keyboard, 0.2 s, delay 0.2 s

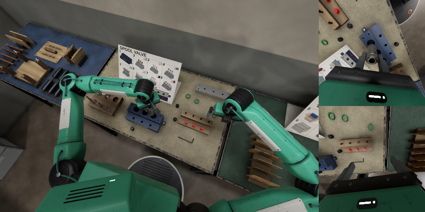R 253 709 228, 0 100 0, 95 0 -31, 110. L -102 747 310, -1 100 0, -93 -1 -38, 36. Base. Camera 942, -6 92 39, 100 7 0

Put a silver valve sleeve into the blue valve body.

L> f6 x10
